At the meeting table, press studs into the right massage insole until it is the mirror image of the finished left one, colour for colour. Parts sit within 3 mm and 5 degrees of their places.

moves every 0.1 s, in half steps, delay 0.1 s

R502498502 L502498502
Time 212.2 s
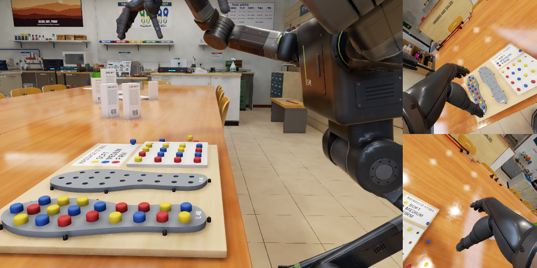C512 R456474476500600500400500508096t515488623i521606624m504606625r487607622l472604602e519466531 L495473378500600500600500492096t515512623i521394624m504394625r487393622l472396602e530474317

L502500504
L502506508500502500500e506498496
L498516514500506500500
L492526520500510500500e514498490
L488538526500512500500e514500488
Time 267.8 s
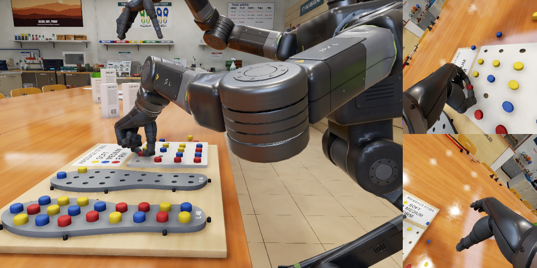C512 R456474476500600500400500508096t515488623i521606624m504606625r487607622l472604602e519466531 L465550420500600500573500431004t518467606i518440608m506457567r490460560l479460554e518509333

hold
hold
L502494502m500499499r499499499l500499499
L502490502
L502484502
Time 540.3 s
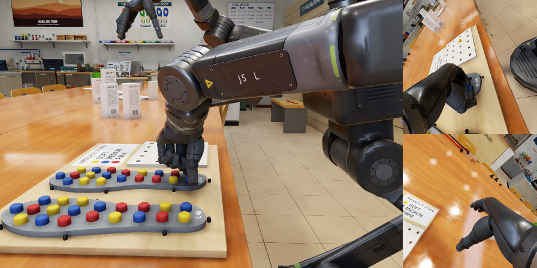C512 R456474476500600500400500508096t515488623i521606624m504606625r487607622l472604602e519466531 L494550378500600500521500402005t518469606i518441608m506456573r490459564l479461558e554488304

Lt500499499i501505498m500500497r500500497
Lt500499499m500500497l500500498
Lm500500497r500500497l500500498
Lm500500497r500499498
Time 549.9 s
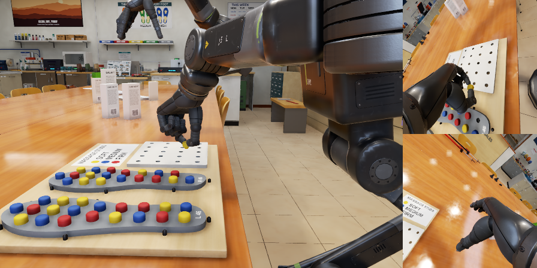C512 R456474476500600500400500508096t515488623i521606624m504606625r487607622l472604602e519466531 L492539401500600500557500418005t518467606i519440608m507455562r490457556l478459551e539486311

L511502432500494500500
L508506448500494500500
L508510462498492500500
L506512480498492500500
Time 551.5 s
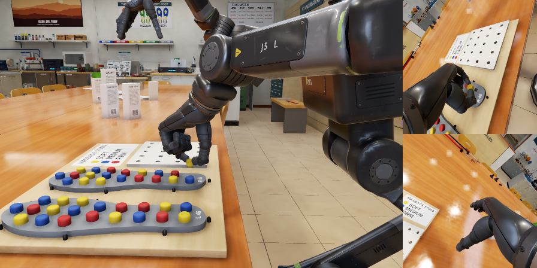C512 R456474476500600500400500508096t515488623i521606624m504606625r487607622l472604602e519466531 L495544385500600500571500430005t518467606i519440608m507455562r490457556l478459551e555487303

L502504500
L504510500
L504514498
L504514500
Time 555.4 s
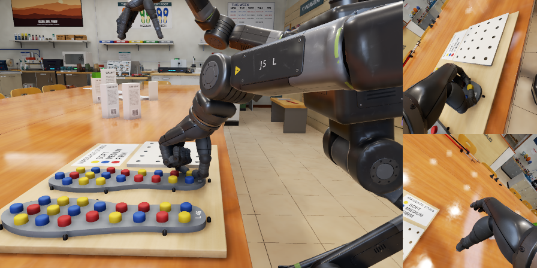C512 R456474476500600500400500508096t515488623i521606624m504606625r487607622l472604602e519466531 L494550385500600500571500430005t518468606i519441607m507455562r490457556l478459551e554488304

L502500502t500501500i500499500
L502498502t500502500i500498500
L502496502t500503500i500498500
Lt500504500i500497500
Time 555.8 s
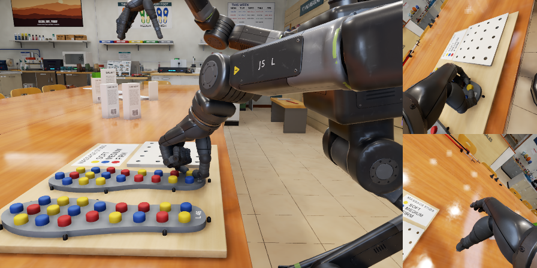C512 R456474476500600500400500508096t515488623i521606624m504606625r487607622l472604602e519466531 L494550385500600500571500430007t518469606i518439607m507455562r490457556l478459551e554488304

L502492502
L502486500t500501500i500497500m500501503r500501502l500501502
L502478502i499498500m500502507r500503503l500501504
L502472502m500502507r500502506l500501503
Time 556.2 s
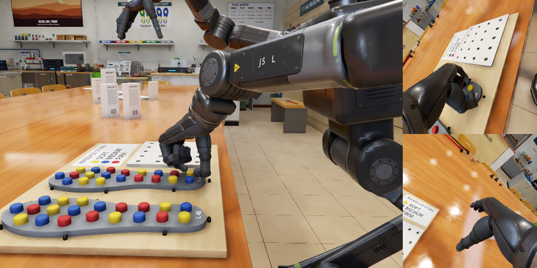C512 R456474476500600500400500508096t515488623i521606624m504606625r487607622l472604602e519466531 L494549385500600500571500430012t518472606i518436607m507455564r490458557l478459552e555488304

L502462502t499499500m500501507r500501504l501501505
L502454500m500500505
L500448500r500500502l501501504
L500446498r500500502l500500502
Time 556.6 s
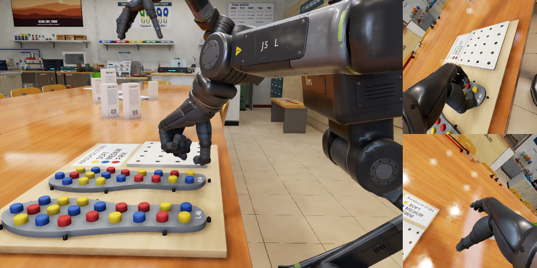C512 R456474476500600500400500508096t515488623i521606624m504606625r487607622l472604602e519466531 L494542385500600500571500430011t517471606i518435607m507457573r490460562l479461558e555487303

L500452498m500500501r500500502
L502460498r500500502l500500501
L502470500r500500502
L502478500r500500502
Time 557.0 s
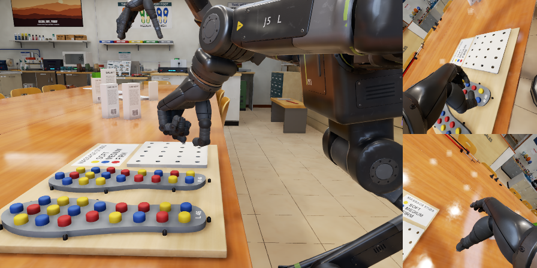C512 R456474476500600500400500508096t515488623i521606624m504606625r487607622l472604602e519466531 L494533384500600500571500430010t517471606i518435607m507457574r490460564l479461559e556485303

L502486500
hold
hold
hold
L502490500500498500500t499506501i499494500e500490500
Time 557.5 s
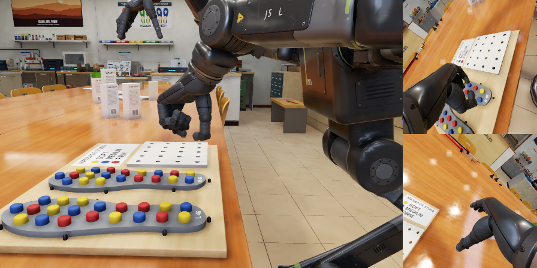C512 R456474476500600500400500508096t515488623i521606624m504606625r487607622l472604602e519466531 L494531384500600500571500430010t517471606i518435607m507457574r490460566l479461560e556485303

L502482500500494500500t499512502i499489500
L502466500500488502500t498514505i498484506
L504452498500484500500t497515512i498483515
L504434496498478500500t499515515i499484516
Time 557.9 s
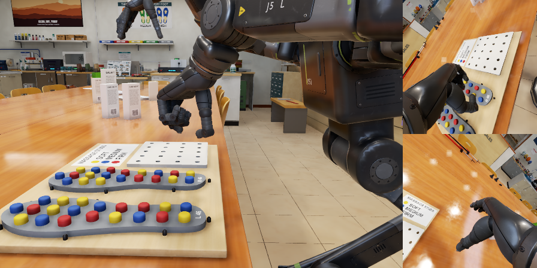C512 R456474476500600500400500508096t515488623i521606624m504606625r487607622l472604602e519466531 L494528384500600500574500433027t516482609i516424609m507457574r490460566l479461560e557483303

L504422492498474500500t501517512i500484510
L504412492500472500500t502518505i501489504
L504406492500468500500t502513500i501489499
L506402494500466500500t499509498i500493498
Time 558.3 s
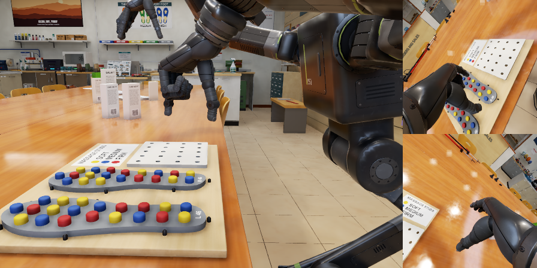C512 R456474476500600500400500508096t515488623i521606624m504606625r487607622l472604602e519466531 L495515382500600500584500446060t516504625i515401625m507457574r490460566l479461560e556480303

L504400494500466500500t499504499
L504398492500468500500e470458516
Re498502500 L502400494498468500500
L500406494498468500500e466452522
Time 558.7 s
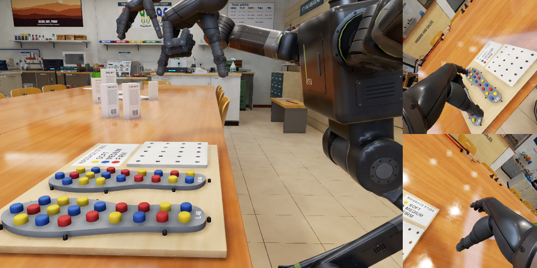C512 R456474476500600500400500508096t515488623i521606624m504606625r487607622l472604602e519465531 L495496380500600500594500466072t515512623i515394623m507457574r490460566l479461560e551475305

Re496510498 L498422496498472498500
L498424498500476500500
L504442500500480500500
L504458500500484500500
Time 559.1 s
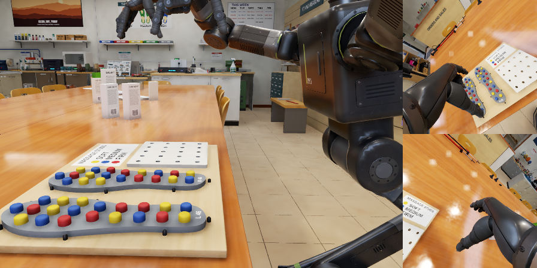C512 R456474476500600500400500508096t515488623i521606624m504606625r487607622l472604602e519466531 L495480379500600500599500484071t515512623i515394623m507457574r490460566l479461560e545466309

L502472500498490500500
L502486500
hold
L502498502500500500500
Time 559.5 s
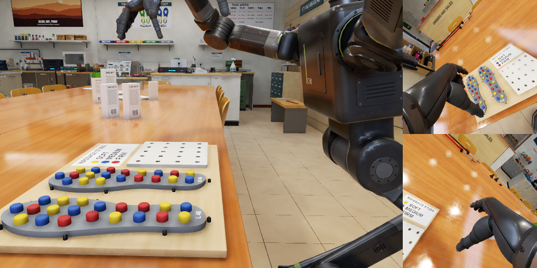C512 R456474476500600500400500508096t515488623i521606624m504606625r487607622l472604602e519466531 L495474379500600500600500492071t515512623i515394623m507457574r490460566l479461560e543463312

L502498502
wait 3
L504498504
hold
hold
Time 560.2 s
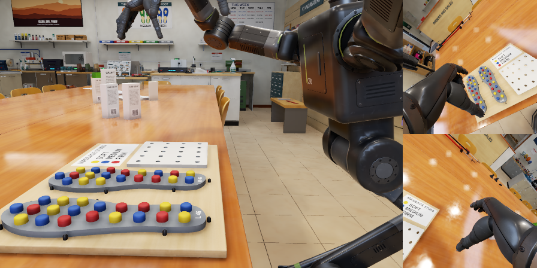C512 R456474476500600500400500508096t515488623i521606624m504606625r487607622l472604602e519466531 L495474379500600500600500492071t515512623i515394623m507457574r490460566l479461560e543463312

hold
hold
hold
hold
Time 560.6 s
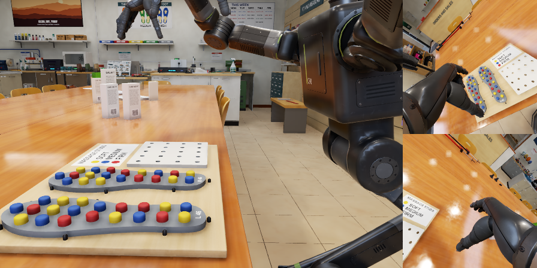C512 R456474476500600500400500508096t515488623i521606624m504606625r487607622l472604602e519466531 L495474379500600500600500492071t515512623i515394623m507457574r490460566l479461560e543463312

hold
hold
hold
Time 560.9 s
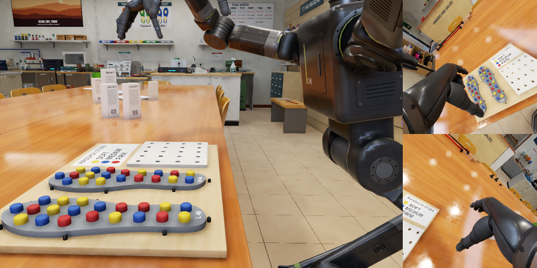C512 R456474476500600500400500508096t515488623i521606624m504606625r487607622l472604602e519466531 L495474379500600500600500492071t515512623i515394623m507457574r490460566l479461560e543463312

hold
hold
hold
hold
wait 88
done
